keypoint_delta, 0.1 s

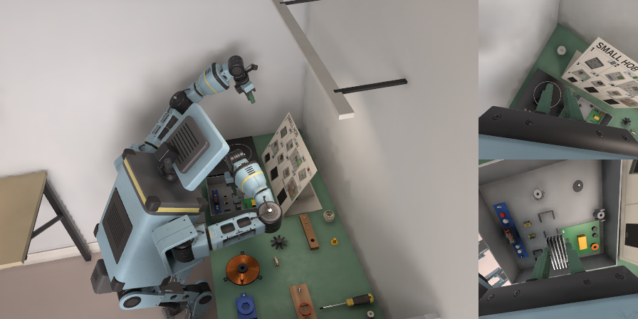R -104 1363 1229, 1 100 0, 99 -1 16, 29. L -28 1102 1584, 26 96 13, 47 -1 -88, 22. Base. Camera 1454, -5 68 73, 100 8 0

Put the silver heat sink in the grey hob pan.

R485501523529500507472500497 L500500500 B500500500
